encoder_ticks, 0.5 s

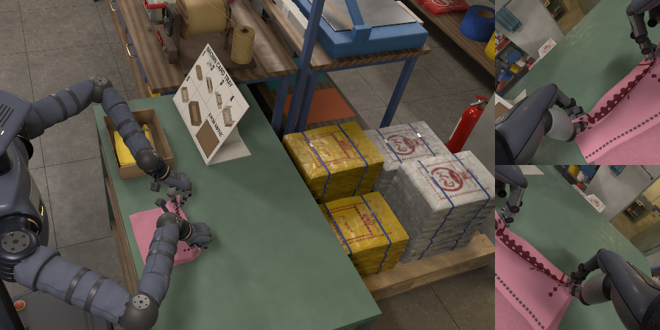R joints 82 44 -96 109 48 -60 67, 559 -125 894, -1 5 -100, 98 19 0, 0, tips 14 37 125, 25 49 125, 8 52 125, -10 43 56, -22 42 51. L joints 90 32 -106 106 48 -61 80, 556 64 889, -2 -4 -100, -99 16 1, 1, tips 16 -35 124, 23 -51 126, 5 -52 125, -10 -43 56, -22 -42 51. Torso joints 676. Base. Camera 245 -1033 2270, 31 62 -72, 93 -34 11
2980,2549,958,3287,2594,1360,2811,0,14,37,125,25,49,125,8,52,125,-10,43,56,-22,42,51,3067,2418,841,3255,2597,1357,2963,1,16,-35,124,23,-51,126,5,-52,125,-10,-43,56,-22,-42,51,676,0,0,2048

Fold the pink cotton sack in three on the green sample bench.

2929,2471,963,3094,2451,1496,2809,0,18,62,114,20,37,120,5,42,119,-11,43,56,-22,42,51,3016,2356,830,3065,2453,1472,2965,0,18,-59,115,20,-39,120,5,-43,120,-10,-43,55,-21,-41,51,678,0,0,2048
